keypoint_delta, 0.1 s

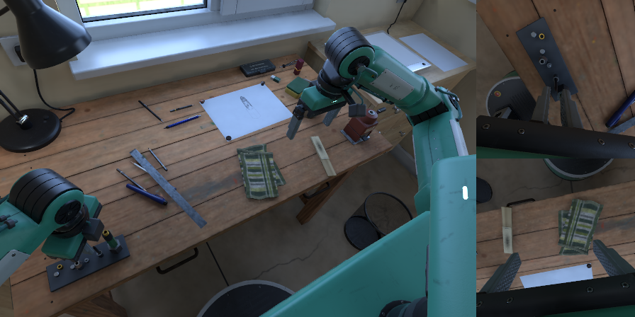R 250 470 462, 0 100 0, -87 0 -48, 110. L -230 604 188, 0 100 0, 11 0 99, 17. Base. Camera 699, 11 80 59, 99 -14 0

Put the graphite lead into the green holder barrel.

R500500500 L500505500500500500500500500 B500500500
